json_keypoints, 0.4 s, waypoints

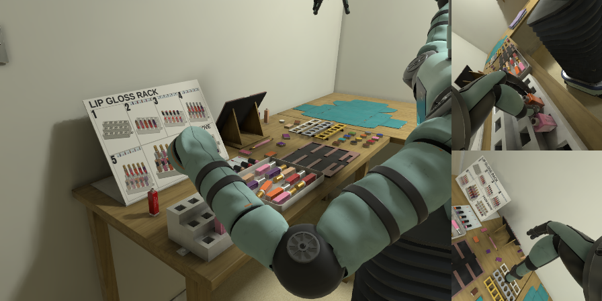R 377 -415 484, 0 0 -100, 100 0 0, 81, tips 13 -10 103, 18 89 104, 3 89 105. L 466 196 65, -2 -3 -100, 29 96 -4, 27, tips 13 -20 105, 17 -59 105, 4 -59 106. Base. Camera 225 791 466, 37 -85 -37, -92 -40 0
{"right": {"points": [376.5, -414.9, 603.9, 326.8, -415.2, 483.7, 427.4, -415.4, 484.1], "thumb": [12.6, -10.3, 103.3], "index": [17.8, 89.0, 104.3], "middle": [3.4, 89.5, 105.3]}, "left": {"points": [468.6, 199.9, 185.3, 473.2, 218.6, 64.6, 459.5, 173.8, 66.2], "thumb": [12.9, -19.6, 104.8], "index": [17.5, -59.3, 105.3], "middle": [3.9, -59.0, 105.7]}, "base": [0.0, 0.0, 0.000]}

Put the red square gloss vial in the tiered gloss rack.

{"right": {"points": [376.5, -414.8, 604.0, 326.8, -415.2, 483.7, 427.4, -415.3, 484.2]}, "left": {"points": [470.8, 199.9, 217.8, 476.5, 219.0, 97.0, 462.3, 172.9, 98.7], "thumb": [12.9, -18.7, 104.8], "index": [17.4, -60.2, 105.3], "middle": [3.9, -60.0, 105.7]}}
